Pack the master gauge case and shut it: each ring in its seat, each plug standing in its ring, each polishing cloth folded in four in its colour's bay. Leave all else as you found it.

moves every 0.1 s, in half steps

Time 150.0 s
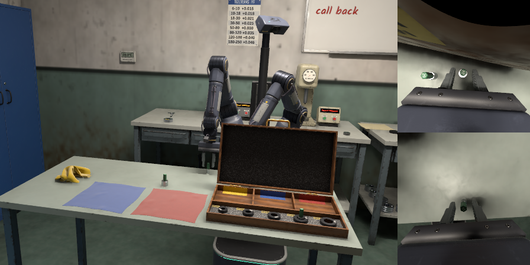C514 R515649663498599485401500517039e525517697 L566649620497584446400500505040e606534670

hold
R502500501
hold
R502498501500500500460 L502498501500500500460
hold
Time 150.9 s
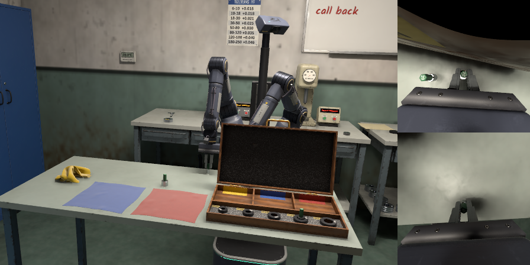C514 R515650663498599485401500517013e525518696 L566650619497584446400500505015e606534670

hold
hold
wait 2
R502484501 L502488510
R502468501 L502474518
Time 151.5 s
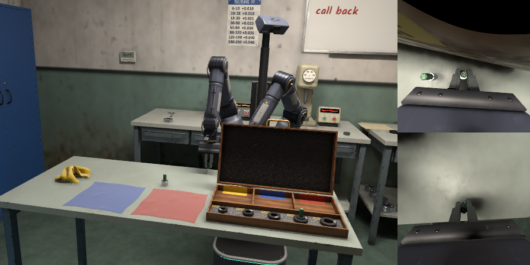C514 R516649663498599485401500517013e525518697 L566649620497584446400500505015e606534670

R501446504 L501454529
R501432504 L500442535
R500424502 L501436539
R500424500 L505438540
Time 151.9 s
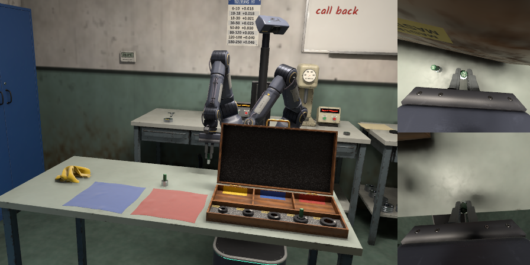C514 R515635663498599485401500517013e528510708 L566637627497584446400500505015e610526675

R501422496 L511440537
R500418492 L517438535
R500414492 L524438531
R497406488 L534432529500502500500
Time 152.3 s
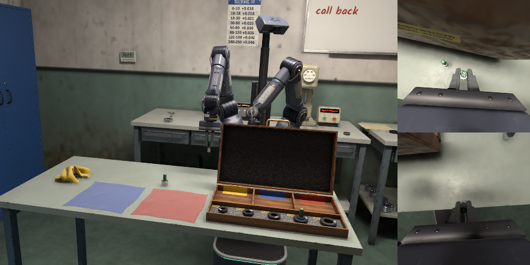C514 R515618661498599485401500517013e529504722 L569625634497584446400500505015e618517682

R497402486e498486560 L544426529
R499402486e495490550 L554422528500502500500
R500402484 L558422527500502500500
R500402482 L559424525500504500500
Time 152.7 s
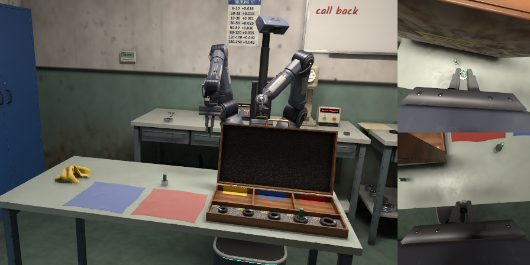C514 R514597658498599485401500517013e527502734 L580609640496584446400500507015e634508691

R504404481 L559424523
R511408479 L558424521500502498500
R514408474498498500500 L555422516500502498500
R515408470 L553420508500502500500
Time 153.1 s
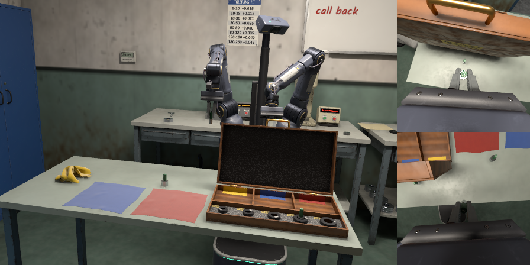C514 R516578653498599485401500516013e526502738 L592593644495584446400500510015e653503704

R521408466500498500500 L545416500500504500500
R527412467500498500500 L539414491500504500500
R529410464500496500500 L533408484500506500500
R525416467 L530408481500506500500
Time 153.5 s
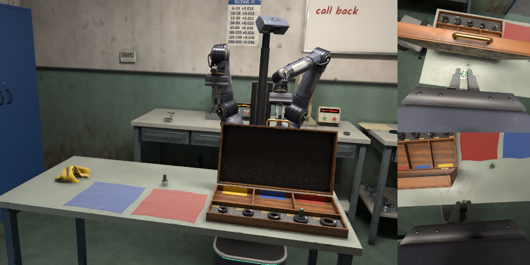C514 R521559645498599485401500515013e530501733 L599575641493584446401500513015e665503714

R520430473500498500500 L529406477500506500500
R514448480e524504472 L530408472500504500500
R506474490 L528418469498504499500
L524424462498506499500
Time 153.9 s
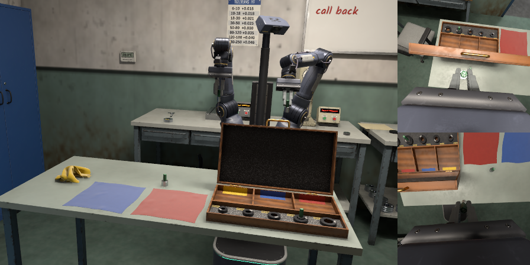C514 R524550642498599485401500514013e534502728 L605557635491584446401500517015e669504719

R500498502 L517434449500508500500
L510448436500508500500
L504464421500510500500
L499480416498510500500
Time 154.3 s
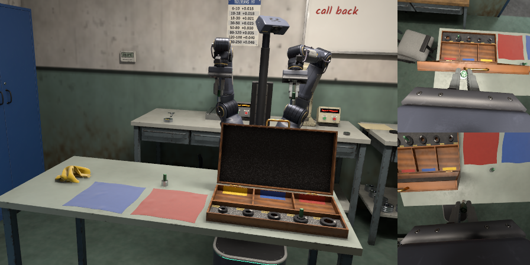C514 R524550641498599485401500514013e534502728 L607548621487584448403500524015e665504713

L497488425498508500500
L495492446498506500500
L497494472
hold
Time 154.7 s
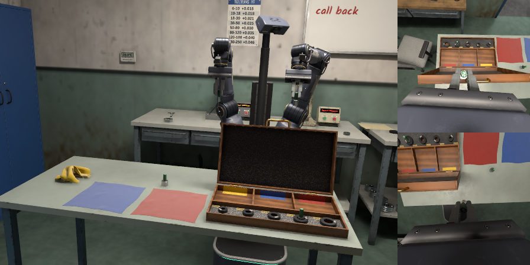C514 R524551641498599485401500514013e534502728 L606547610485584448404500527015e660504705

hold
hold
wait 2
L499498504
R499498504 L497498505
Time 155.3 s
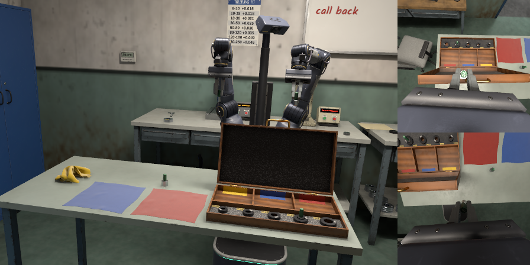C514 R524550641498599485401500514013e534502728 L606547610485584448404500527015e660504705

hold
hold
hold
hold
B508500500
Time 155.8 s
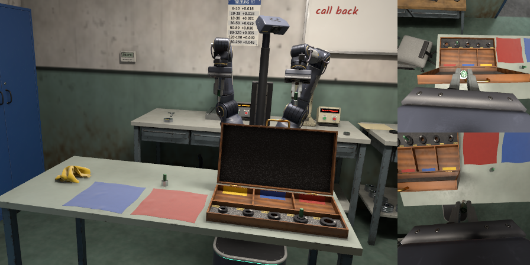C514 R523550642498599485401500514013e534502728 L606547611485584448404500527015e660504705

B521500500
B536499500
B548499500
B556499500
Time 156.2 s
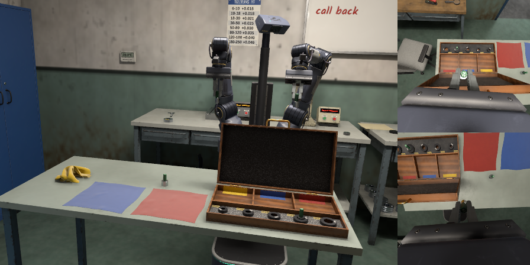C514 R520550626498599485401500514013e531502715 L603547595485584447404500527015e657504692

B561499499
B560498499
B555498500
B546499500
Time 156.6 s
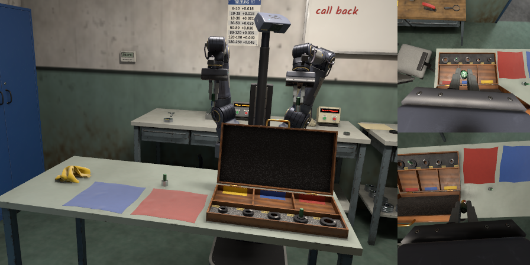C514 R515551603498599485401500514013e526502692 L597547571485584448404500527015e652504668

B534500500
B518500500
hold
hold
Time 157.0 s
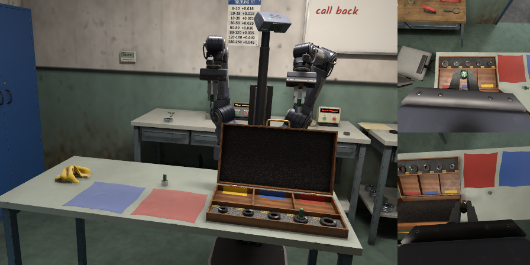C514 R514550597498599485401500514013e524502684 L596547566485584448404500527015e651504660

hold
hold
hold
hold
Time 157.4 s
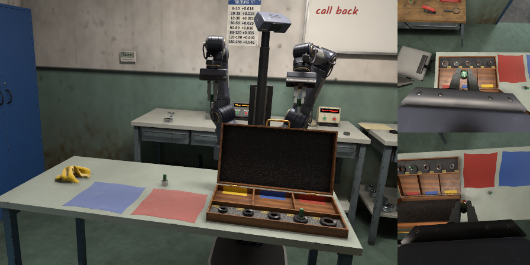C514 R514551596498599485401500514013e524502683 L596547565485584448404500527015e650504659

hold
hold
hold
R502500500 L498500500
